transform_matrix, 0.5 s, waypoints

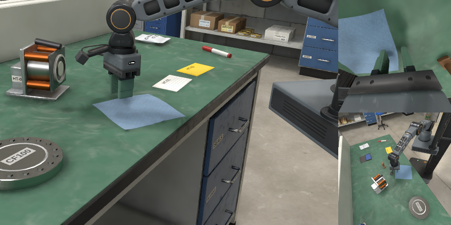R 241 599 24, 0 -1 -100, 95 32 0, 32. Camera -713 803 387, 87 -31 -40, -31 -95 7
matrix: -0.315 0.949 -0.002 0.241 0.949 0.315 -0.006 0.599 -0.005 -0.004 -1.000 0.024; gripper: 0.032

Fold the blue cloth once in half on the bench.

matrix: -0.315 0.949 -0.002 0.242 0.949 0.315 -0.006 0.598 -0.005 -0.004 -1.000 0.010
